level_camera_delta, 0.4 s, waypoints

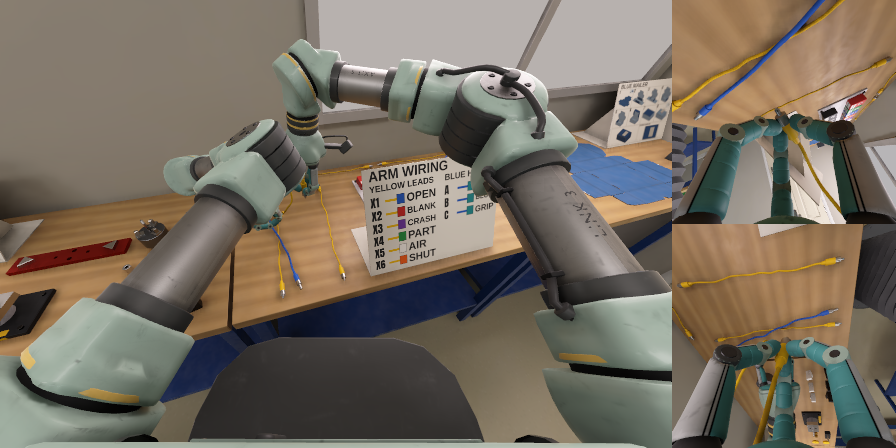R -78 332 442, -10 99 7, -43 2 -90, 7, tips 0 -13 144, 10 6 143, -9 6 143. L -174 461 466, 61 77 20, -32 0 95, 7, tips 0 15 146, 7 -7 142, -5 -8 142. Base. Head 0 46. Camera 578, 0 72 69, 100 0 0

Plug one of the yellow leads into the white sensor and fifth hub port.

R502432501493501491515t500524484i470483474m529482475 L554575510500500500499t500478487i482514485m516514486 B500500500
